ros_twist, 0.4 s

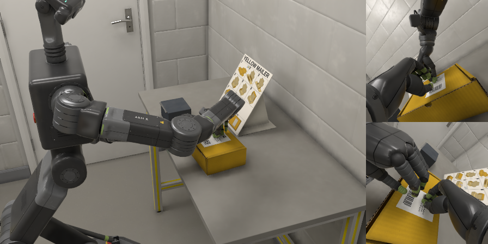R 541 -15 893, 0 1 -100, -1 100 1, 0, tips 14 45 123, 21 50 125, 4 50 125, -12 51 122, -28 53 109. L 475 -27 921, 74 8 -67, -66 -8 -75, 16, tips 15 -31 124, 21 -62 125, 4 -62 125, -12 -63 121, -27 -65 109. Base. Camera 24 -1335 1802, 24 82 -51, 96 -29 -3

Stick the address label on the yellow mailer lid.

right_twist: {linear: {x: 0.000, y: 0.000, z: 0.000}, angular: {x: 0.00, y: 0.00, z: 0.00}}
right_gripper: {position: 0.000}
right_thumb: {thumb_x: 0.000, thumb_y: 0.000, thumb_z: 0.000}
right_index: {index_x: 0.000, index_y: 0.000, index_z: 0.000}
right_middle: {middle_x: 0.000, middle_y: 0.000, middle_z: 0.000}
right_ring: {ring_x: 0.000, ring_y: 0.000, ring_z: 0.000}
right_little: {little_x: 0.000, little_y: 0.000, little_z: 0.000}
left_twist: {linear: {x: -0.020, y: 0.000, z: 0.004}, angular: {x: 0.00, y: 0.00, z: 0.00}}
left_gripper: {position: 0.016}
left_thumb: {thumb_x: 0.000, thumb_y: 0.000, thumb_z: 0.000}
left_index: {index_x: 0.000, index_y: 0.000, index_z: 0.000}
left_middle: {middle_x: 0.000, middle_y: 0.000, middle_z: 0.000}
left_ring: {ring_x: 0.000, ring_y: 0.000, ring_z: 0.000}
left_little: {little_x: 0.000, little_y: 0.000, little_z: 0.000}
cmd_vel: {linear: {x: 0.000, y: 0.000}, angular: {z: 0.000}}
